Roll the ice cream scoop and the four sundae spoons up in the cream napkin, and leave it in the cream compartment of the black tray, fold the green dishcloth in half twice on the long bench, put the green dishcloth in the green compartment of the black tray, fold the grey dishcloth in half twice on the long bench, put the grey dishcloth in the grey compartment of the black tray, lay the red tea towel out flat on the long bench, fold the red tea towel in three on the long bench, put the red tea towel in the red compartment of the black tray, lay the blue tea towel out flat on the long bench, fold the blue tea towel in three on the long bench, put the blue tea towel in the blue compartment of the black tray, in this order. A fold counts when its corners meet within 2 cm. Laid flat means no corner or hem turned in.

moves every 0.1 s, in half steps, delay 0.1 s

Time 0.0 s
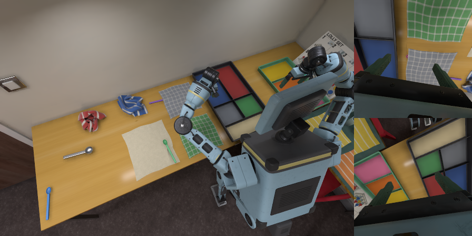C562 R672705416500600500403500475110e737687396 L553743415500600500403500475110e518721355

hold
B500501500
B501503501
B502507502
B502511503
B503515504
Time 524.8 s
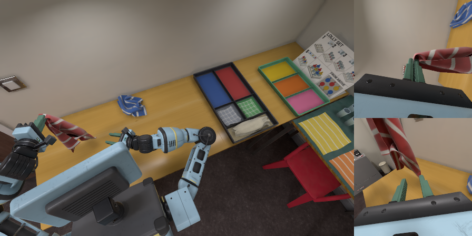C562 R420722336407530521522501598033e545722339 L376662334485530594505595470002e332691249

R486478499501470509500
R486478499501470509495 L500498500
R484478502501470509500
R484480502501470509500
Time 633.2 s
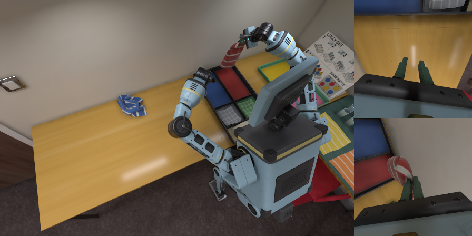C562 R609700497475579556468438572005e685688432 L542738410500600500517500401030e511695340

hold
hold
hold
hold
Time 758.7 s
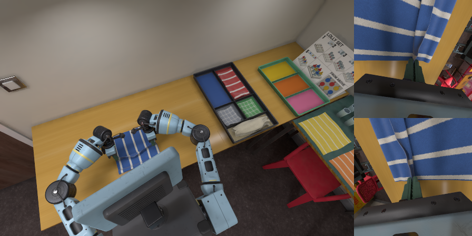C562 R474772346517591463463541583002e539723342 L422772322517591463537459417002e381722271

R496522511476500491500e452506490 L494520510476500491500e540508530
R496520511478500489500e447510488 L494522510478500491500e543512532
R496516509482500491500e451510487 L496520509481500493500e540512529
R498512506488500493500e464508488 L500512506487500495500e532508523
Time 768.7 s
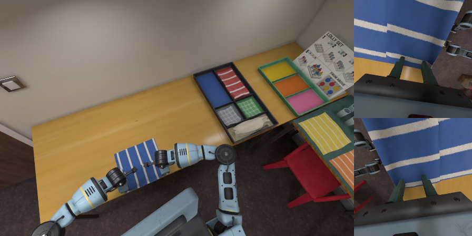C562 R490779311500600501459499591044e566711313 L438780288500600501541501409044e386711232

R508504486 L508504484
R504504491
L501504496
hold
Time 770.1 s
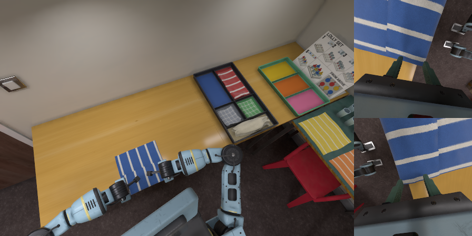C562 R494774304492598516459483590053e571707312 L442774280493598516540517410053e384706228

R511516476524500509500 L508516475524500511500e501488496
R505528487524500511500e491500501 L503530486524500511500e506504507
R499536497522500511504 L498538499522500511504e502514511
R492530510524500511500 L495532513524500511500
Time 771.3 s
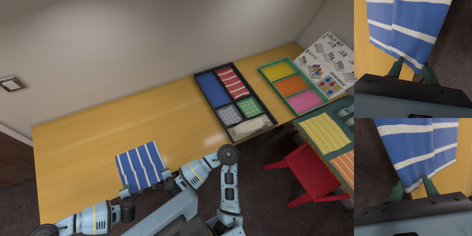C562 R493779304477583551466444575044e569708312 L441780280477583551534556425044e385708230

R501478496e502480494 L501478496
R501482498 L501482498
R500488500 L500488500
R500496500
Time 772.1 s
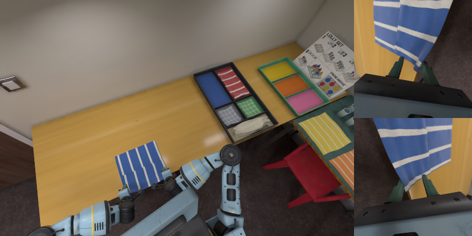C562 R494775304477583551466444576047e570704311 L441775280477583551534556425047e385705228

hold
R500500500500500500505
hold
hold
R501502498500500500490 L501502498500500500494
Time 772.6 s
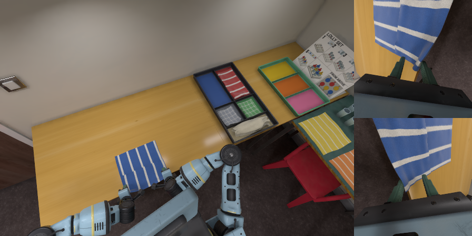C562 R494775304477583551466444576043e570704311 L441775280477583551534556424042e385705228

R501504498 L501504496
R501504498500500500497 L502504494500502500492
R501504498500500500492 L501504496500502500492
R501504496500500500494 L501504496500500500491
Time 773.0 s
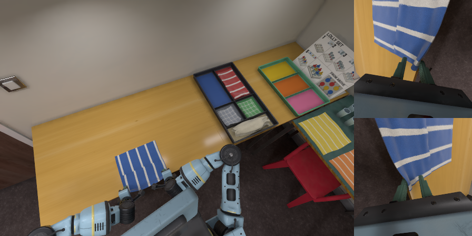C562 R494775304477583551466444576030e570705311 L442776279477583551534556424033e385705228

R504504495500500500493 L501504496500500500492
R504504495 L501504496499500502494
R502504494500500500494 L501504496500500500492
R502504494 L503504497
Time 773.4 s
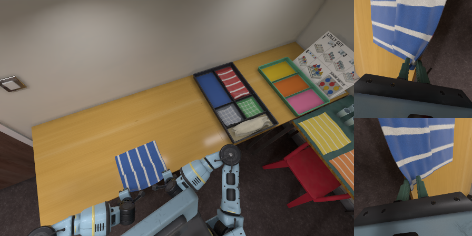C562 R494776303477583551466444576018e570705311 L442777279477583551533556424018e385705229

R503504497500500500496 L501504496500500500496
R503502497 L502504494
R504502495500500500497 L503504493500500500497
R502502494 L503504493
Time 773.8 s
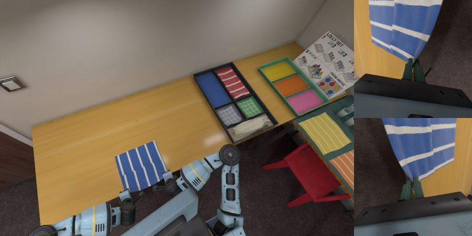C562 R495777302477583551466444576007e570706312 L442778278477583551533556424005e385706229

R501504496500500500497 L502504494
hold
L501504498498500499497
R500500500
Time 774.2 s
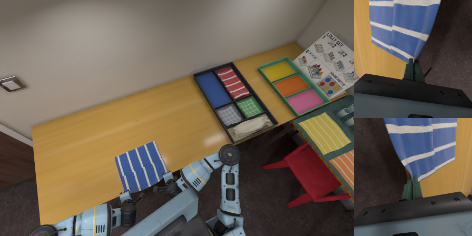C562 R495777301477583551466444576003e570706312 L443778277477583551533556424003e385706229

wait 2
R499494502497500497500 L497498501494498498500e501490496
R499488504493502495500 L497492503491498496500
R498480506489502496500 L497482507489500496500
R495472507485500494500 L496472509485500494500
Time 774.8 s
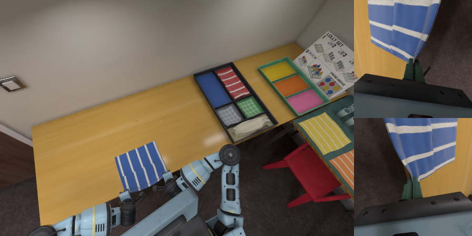C562 R495776301479584549465446577002e570705311 L442777277477585548535553423002e385705229

R495470507484500492500e509478493 L496470511483500493500
R495470509484500492500e507476492 L493472512484500492500
R493472512481500493500 L494472515482500491500
R492474514479500492500 L493472517479500492500
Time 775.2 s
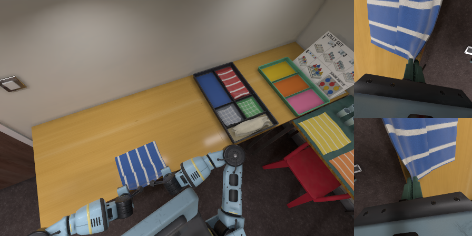C562 R494770303483590539463457582002e572701310 L442771279482590539537543417002e384701225

R492474516479500492500 L493472517479500492500
R490474515479500492500 L493474517480500490500
R492476516480500490500 L493472517482500491500
R494478515482500491500 L493474517482500491500
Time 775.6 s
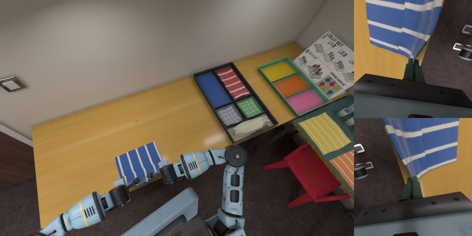C562 R492764306489596525461473588002e573700309 L440765283488596524539527412002e384700225

R495482513485500494500 L494478515483500493500
R496488511489500496500 L496486511487500495500
R498494506 L498492506
R499498502498500499500
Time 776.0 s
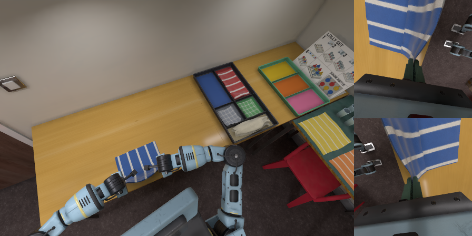C562 R491760309494599513460485590002e571700310 L439760286494599513540514410002e386700227

hold
hold
hold
B501500500
B509500500
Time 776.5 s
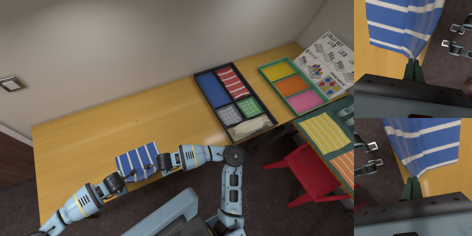C562 R491760309494599513460486590002e571700310 L439760286494599512540514410002e386700227

B524500500
B539500501
B549500501
B552500501
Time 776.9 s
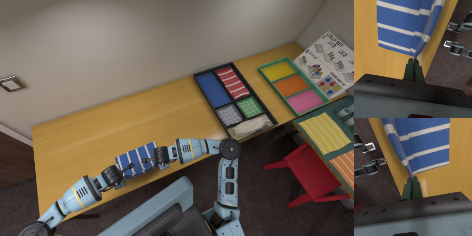C562 R486760320494599513459486590002e567700318 L434760296494599513540514410002e382700235

B548500500
B537500500
B521500500
hold
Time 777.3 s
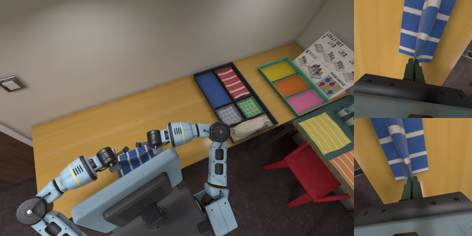C562 R478760338494599512459487590002e559700337 L426760315494599512541513410002e374700253

hold
hold
hold
hold
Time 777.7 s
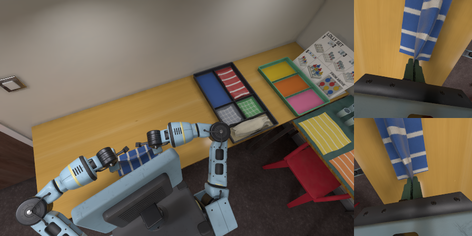C562 R478760337494599513459486590002e558700338 L426760314494599513541514410002e373700255

hold
hold
R499502502494500498500 L499502502496500499500
R498506506491500496500 L499506504491500496500
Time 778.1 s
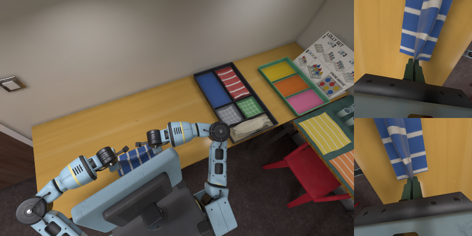C562 R478760337494599512459486590002e558700338 L426760314494599512541514410002e373700255

R494512510485500494500 L497510507484500492500
R493516512480500490500 L498514510480500490500
R494516515478500489500 L498516512478500489500
R494514515478500489500 L496516511478500491500
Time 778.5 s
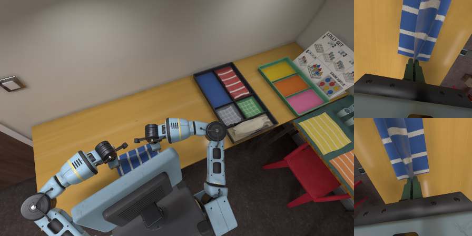C562 R477763340500600500459500591002e555703339 L425762316500600500541500409002e374702258

R496516516479500492500 L494516510479500492500
R497518514479500492500 L494518510480500490500
R495518513478500489500 L494520510478500489500
R493516512478500489500 L494518510478500489500
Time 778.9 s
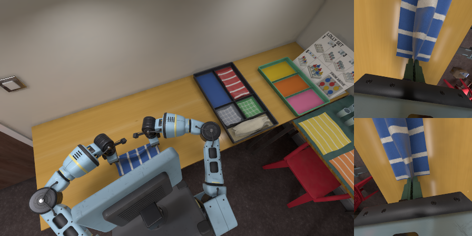C562 R476766343507598484460518590002e549708341 L424766318507598484540482410002e376707263

R494516510480500490500 L495518509479500492500
R495518509480500490500 L495518507479500492500
R496518511480500490500 L495518507478500491500
R496518511478500491500 L495518507478500489500
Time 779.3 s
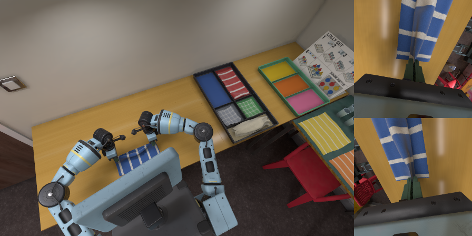C562 R475770345514594468462535586003e542713341 L423770320514594468538465414002e380712268

R496520509478500491500 L497518507478500489500
R496520509480500490500 L497518507479500492500
R496518509480500490500 L495518509479500492500
R497516507480500490500 L495516509480500490500
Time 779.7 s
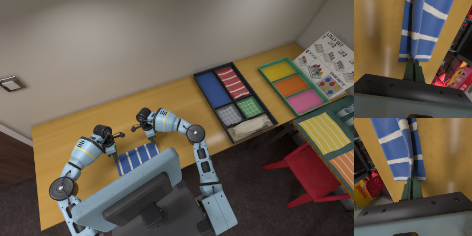C562 R474774348521586454465551579003e534719341 L422774322520586454535449421002e385719274

R498514506484500492500 L497514507484502492500
R499510504488500493500 L499512504487502495500
R499506502493500497500 L499506502
hold
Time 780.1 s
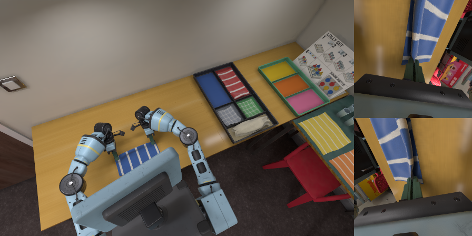C562 R473776349525579444468561572003e525725339 L421776323525579444532439428002e392724279

hold
hold
hold
R501498498500500500514 L501500498500500500514
R502496494500500500509 L501498496500500500509
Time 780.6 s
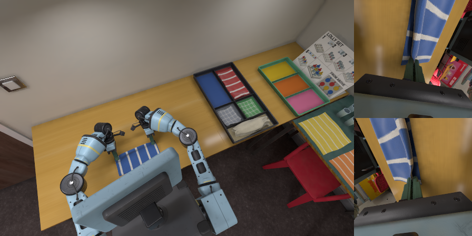C562 R473777349525579444468561572005e525725339 L421776323525579444532439428002e392724279

R503496493 L501496496
R504496495500500500503 L502494494
R504496495 L502496494500500500506
R501494496 L501496498500500500507
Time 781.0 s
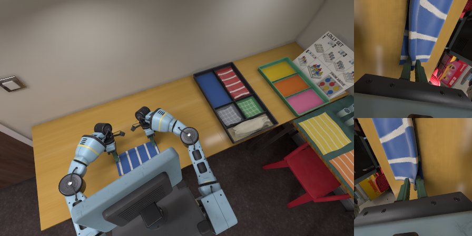C562 R474776348525579444468561572017e526725339 L422775322524579444532439428012e391724278

R499488504e493482497 L498488506e509488505
R495478513500500500505e481470493 L495476513500500500504e516480508
R490460520506500502500 L488458519506498502500e511468504
R487444523511500504506 L484446519511500504506e505456498
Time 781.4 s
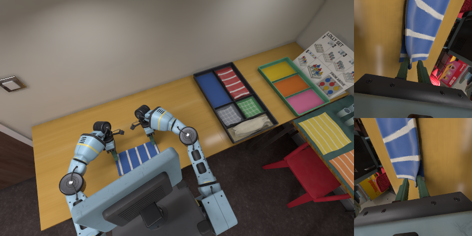C562 R473772349525579444468561572022e525721339 L421772324524579444532439427023e392721279

R486434518518500509500 L479438515517500507500e494448487
R486438509522498511506 L477440510522500511500e481450478
R489448502523492513500 L475446499524504509500e468450466
R491464496520484514506 L473454487523508507500e461452457
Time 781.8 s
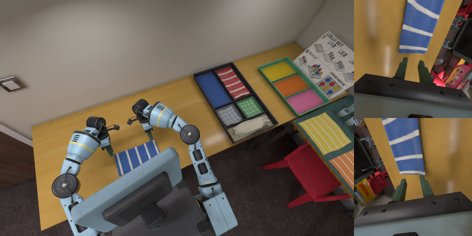C562 R470759352520588456463548579034e525711337 L417759327519588456535452420029e391711276

R496468494520478514500 L469458480523510507500e455460450
R497472490520476514505 L470464473523512507504e454466448
R495474490519474516500 L470468471523514507500
R494474489518474515506 L470468473523514507500
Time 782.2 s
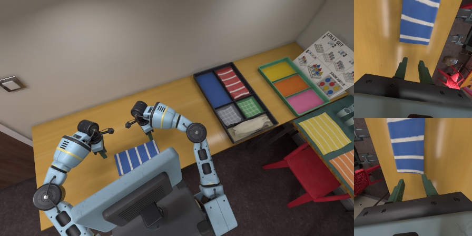C562 R469752351515595473445531578045e532703337 L410750322511595471530469410033e382702266

R496476488518474515500 L466470472523512507497
R497476486519474516506 L463468473523512507500
R495474485519476516500 L465466474523512507500
R493476484518476514500 L470466473521512506500
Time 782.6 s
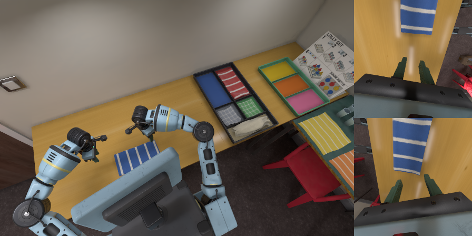C562 R468747348507599490428512568057e539698337 L403743316504599488522487403033e373697253

R494478487515480512500 L475472477518510505500
R498484493510486508500 L481480484513508505500
R501492498505492504500 L490490492
R501498498501498503505 L497498497
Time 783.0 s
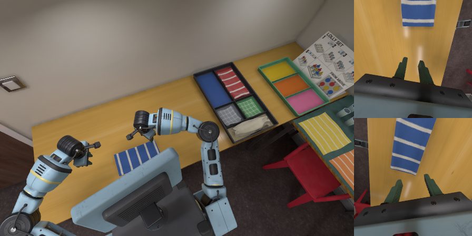C562 R467742346500600500419500559057e543694336 L398738311500600500516500401030e367696242

hold
hold
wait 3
B499500500
R500500500501500498503 B491501500
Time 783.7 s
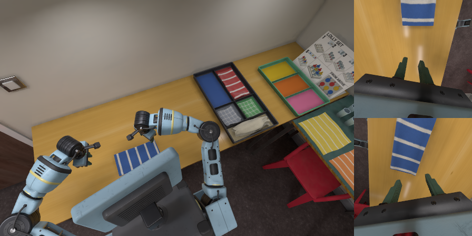C562 R468742345499600500419499559062e544694336 L398738311500600500516500401030e367696242

R500500500 B476502500
R500496494500500500497 B461504500
R504494491 B451505501
B448505501
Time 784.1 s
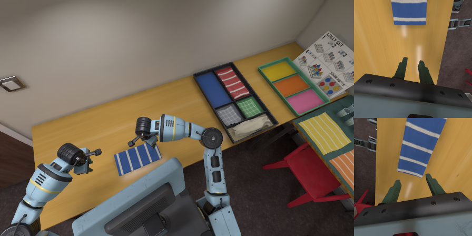C562 R471742334500600500419500559060e547694327 L401738300500600499516499401030e370696233

B452504501
B462503500
B477502500
hold
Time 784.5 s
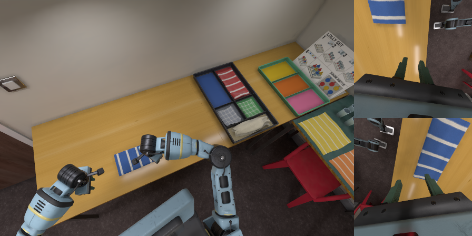C562 R478742315500600500419500559060e553694308 L408738281499600500516500401030e376696213

hold
hold
hold
hold
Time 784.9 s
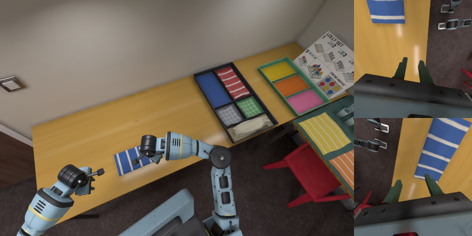C562 R477743316500600500419500559060e554694306 L407738282500600499516500401030e377696212

hold
hold
R492508503500492500505
R485514505500484500507
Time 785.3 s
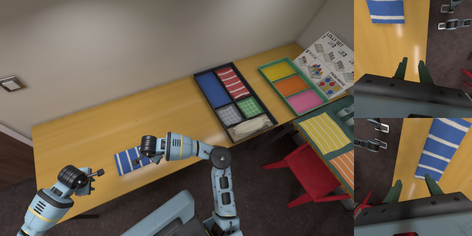C562 R477743316500600500419500558062e554694306 L408738281500600500516500401030e377696212

R477522510500474500500
R471528514500468500505
R468530516500464500500
R468526516500464500504
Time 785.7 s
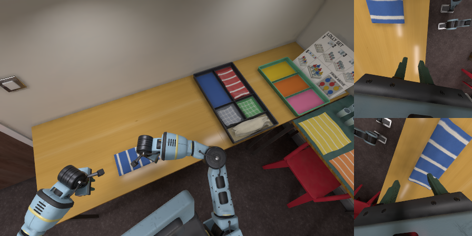C562 R472748318500600500408500540072e549698307 L408738281500600500516500401030e377696212

R468526516500464500500
R469528514502464501505
R469530514502464501500
R469532514500464500505
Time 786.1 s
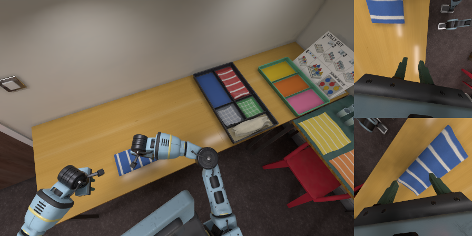C562 R465754321500600500401500514081e542703307 L408738281500600500516500401030e377696212

R468532516500464500500
R468530516500464500504
R471530514500466500500
R472536513500466500500
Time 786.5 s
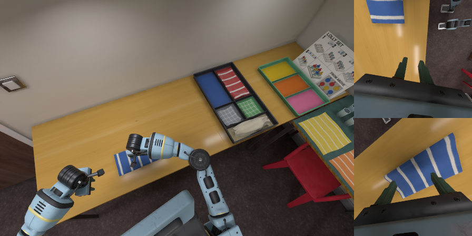C562 R458760324500600500401500486090e534708306 L408738281500600500516500401030e377696212

R470548516501468503500
R472556517502472501500
R480550514500478500500
R486538509500484500500
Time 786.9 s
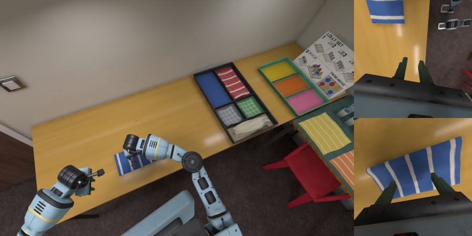C562 R452771327500600500407500464090e527715305 L408738281500600500516500401030e377696212

R492528503
R496522499
R498520499
R498520499
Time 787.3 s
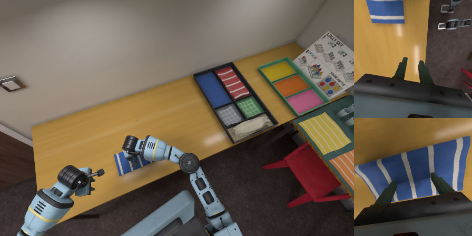C562 R451777328500600500409500459090e524719304 L408738281500600500516500401030e377696212

R500514500
hold
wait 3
R500502500
R500504500
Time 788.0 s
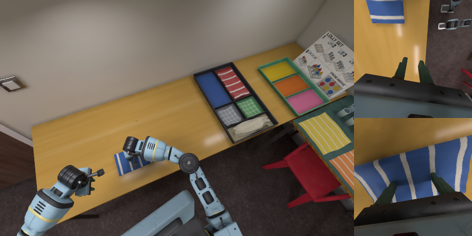C562 R450779328500600500409500460090e524721304 L408738281500600500516500401030e377696212

R500506500
R503506499500502500500
R504506500500508500500
R507506498500514500500
R512504496500522500500
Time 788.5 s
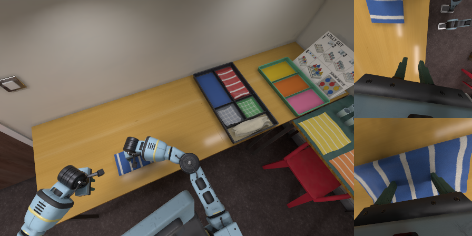C562 R451779328500600500407500463090e524721304 L408738281500600500516500401030e377696212

R514504497500526500500
R514506497498526499500
R514506497498526499500
R515504495500526500500
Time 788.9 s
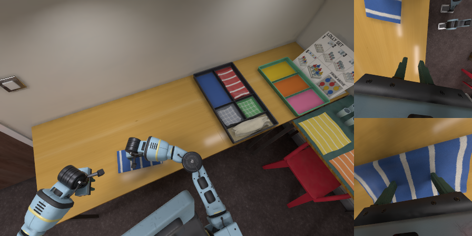C562 R454779327500600500402500480090e527720306 L408738281500600500516500401030e377696212

R515504495500526500500
R514506497500528500500
R512506496498528499500
R514504497498526499500
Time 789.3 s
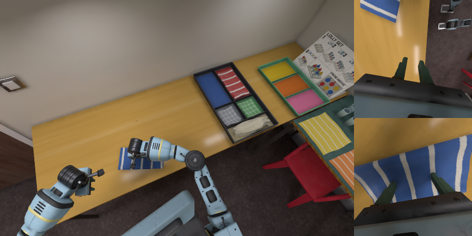C562 R456779326500600500400500500090e531719307 L408738281500600500516500401030e377696212

R514504497500526500500
R514506497500526500500
R514504497500528500500
R515504495500528500500
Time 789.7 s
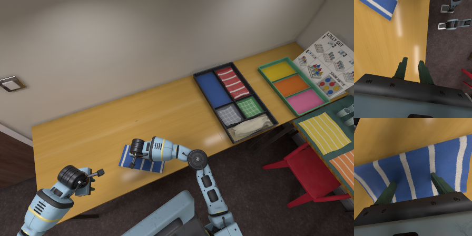C562 R459779326500600500402500519090e534719308 L408738281500600500516500401030e377696212

R515506495500526500500
R514506497498526499500
R514504497498528499500
R515504495500528500500
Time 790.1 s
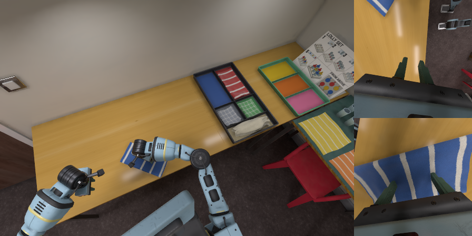C562 R462779325500600500408500538090e537718309 L408738281500600500516500401030e377696212

R515506495500526500500
R514506497500526500500
R514504497500526500500
R515506495500526500500
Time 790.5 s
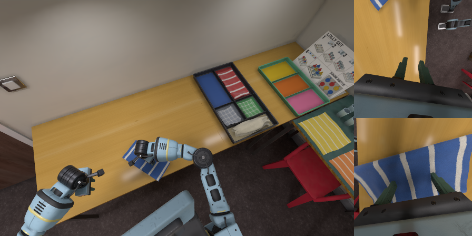C562 R465779324499600500417499555090e540718310 L408738281500600500516500401030e377696212

R514506497498528499500
R512504496498528499500
R512504496500526500500
R515504495500526500500
